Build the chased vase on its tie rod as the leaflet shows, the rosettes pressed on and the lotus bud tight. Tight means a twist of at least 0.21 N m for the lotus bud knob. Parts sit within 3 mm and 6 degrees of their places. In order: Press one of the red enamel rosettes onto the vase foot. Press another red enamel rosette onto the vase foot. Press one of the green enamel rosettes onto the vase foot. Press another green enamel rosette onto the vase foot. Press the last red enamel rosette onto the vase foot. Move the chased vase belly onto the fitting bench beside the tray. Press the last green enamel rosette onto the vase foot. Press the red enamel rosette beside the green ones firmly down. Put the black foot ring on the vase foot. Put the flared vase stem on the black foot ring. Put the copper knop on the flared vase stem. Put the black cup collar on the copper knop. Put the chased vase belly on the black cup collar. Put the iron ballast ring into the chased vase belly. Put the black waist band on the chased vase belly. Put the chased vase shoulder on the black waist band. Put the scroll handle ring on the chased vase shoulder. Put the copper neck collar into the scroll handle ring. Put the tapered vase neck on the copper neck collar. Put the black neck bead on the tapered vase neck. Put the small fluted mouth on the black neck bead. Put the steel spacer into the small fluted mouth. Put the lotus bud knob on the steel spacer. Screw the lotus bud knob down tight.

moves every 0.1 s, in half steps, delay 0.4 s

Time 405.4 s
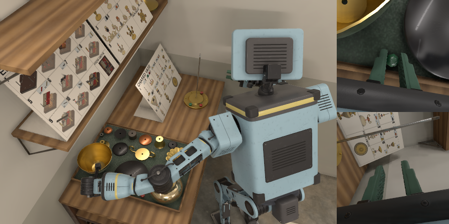C547 R583757566406503535497400501029e699798545 L423812420515586549595500470020e491754395

R503480500502502509500 L529434485494494500500
R503480500502500509500 L540440512493490501500
R503480500504500507500 L548444540493488501500
R503482503502502506500 L554454559493488501500
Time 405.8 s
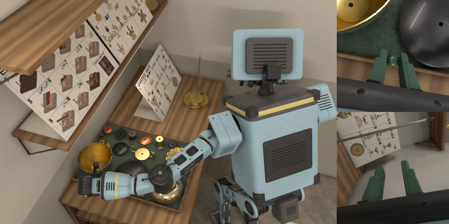C547 R584753566406499535501400499029e698799545 L424799415515586549596500471020e493749391

R501480502501502507500 L554468567492486499500
R503478500502500509500 L551482573492488499500
R503478500504500507500 L546494577494490500500
R503478503504502507500 L543502579494490500500
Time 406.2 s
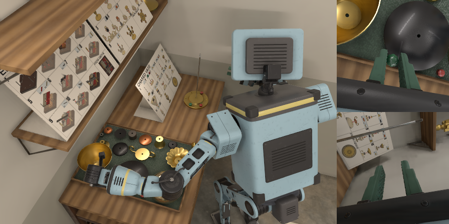C547 R585749566407493536506400497029e697800544 L434787421510589544598500479020e504744381

R503478500504502507500 L540502582494490500500
R503480500502500509500 L537500585496492501500
R503480500502500509500 L534500587496492501500e479494516
R504478502504502507500 L535500592494490500500
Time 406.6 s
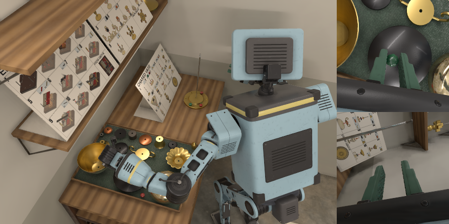C547 R585744566408487536512401495029e696800544 L445784438506592539599499488020e508741378

R503478500504502507500 L535500592494490500500
R503478500502500509500 L538500592494492500500
R503480500502500509500 L540500588494492500500e456496538
R504480502504502507500 L543500585494490500500
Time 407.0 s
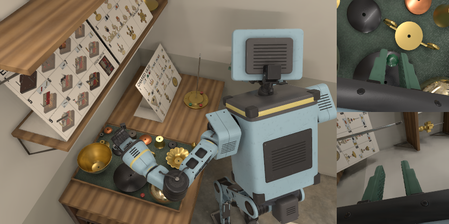C547 R586740567409481537518402493029e694801545 L452785457503594535600499495020e504739381

R504480502504502507500 L543500582496490501500
R504480502502500509500 L547502578497490500500
R504478502502500509500 L553500576500488500500
R503480500504502507500 L555502572500488500500
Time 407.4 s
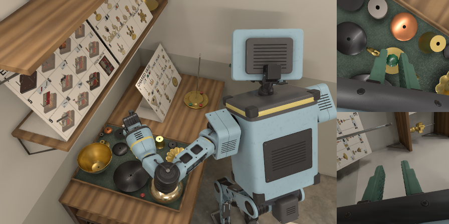C547 R586735567411474537524403490029e692802544 L461784476500595531600499502020e495737390

R502482499502502506500 L558502572500488500500e461512556
R502488499501500504500 L562504571500490500500
R500490500 L565504571502490499500
R501494502501500502500 L567504567502488499500
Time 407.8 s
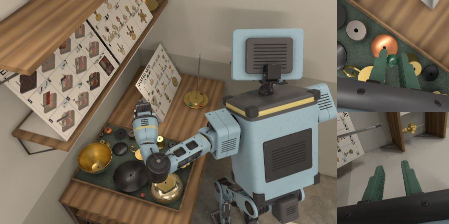C547 R587731567413468537529405488029e690803544 L472785493497596529599500510020e486736400

L570504564500488500500
L571504563500488500500
L573504561500488500500
L573504559502488499500e481516602
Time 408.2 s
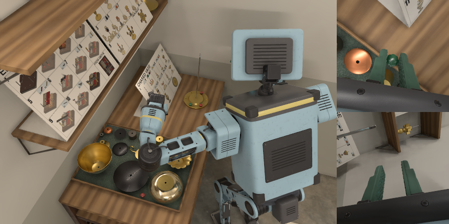C547 R587728567413466537531406487029e688803544 L484786506495596529598499517020e480738411

L573506556503488500500
L573506553505486503500
L577508552505484503500
L580508549508482503500
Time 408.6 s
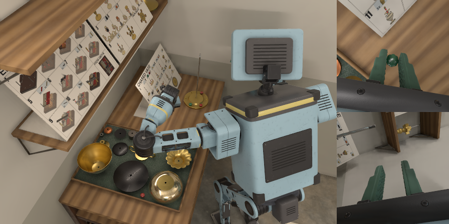C547 R587729567413466537531406487029e688803544 L502787521493596528596499528020e472743437

L585508545508480503500
L586510544508480503500e535514621
L586510544510482505500
L582510545510482505500
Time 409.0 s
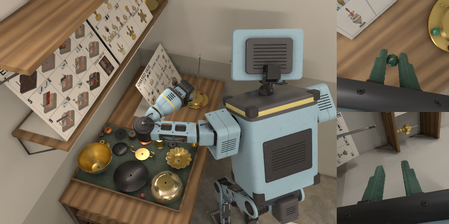C547 R587729567413466537531406487029e688803544 L517788531488594531593500537020e472746455

L579512545508482503500e560508607
L573514550508482503500e565480598
L567516555508482503500e567464588
L561522561510482505500
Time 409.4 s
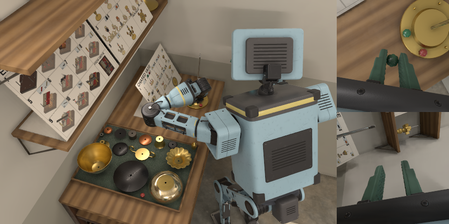C547 R587729567413466537531406487029e689803544 L537790542479591535586500552020e482751487

L558532563508480506500e579488574
L546534561507484505500e570486558
L528532553505488503500
L509532537
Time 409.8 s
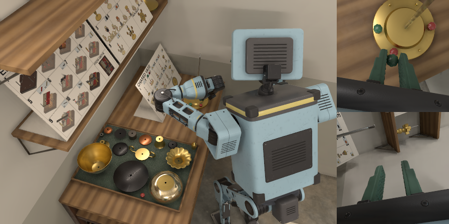C547 R587729567413466537531406487029e689803544 L551794553472589537579500562020e492747503

L498526525
L496518514500500500500
hold
hold
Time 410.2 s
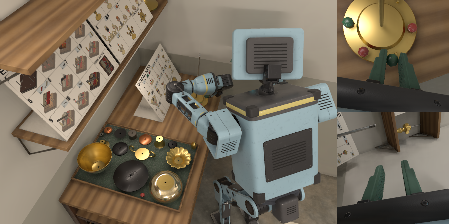C547 R588729567413466537531406487029e689803544 L559802566464586537571500571020e508747517

hold
L500500500
L500504500
L500508500
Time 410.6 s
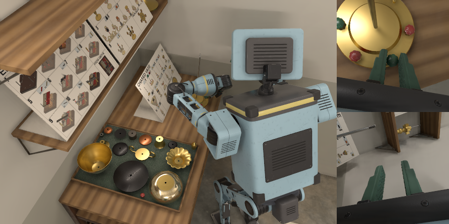C547 R587729567413466537531406487029e689803544 L559804568464586537571500571020e509749517

L498510501
L500512503
L500512503
L498512501
L498510501
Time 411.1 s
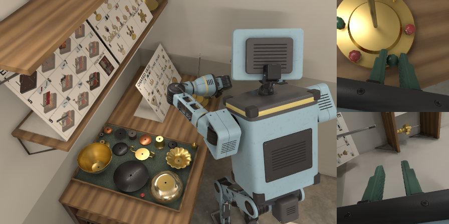C547 R587729567413466537531406487029e689802544 L559805568464586537571500571020e509750517

L500508500
hold
L501504502
hold
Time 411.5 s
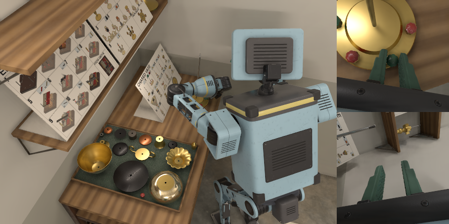C547 R587729567413466537531406487029e689803544 L558808568464586537571500571020e509751517

L500504500
hold
L500504500
L500504500
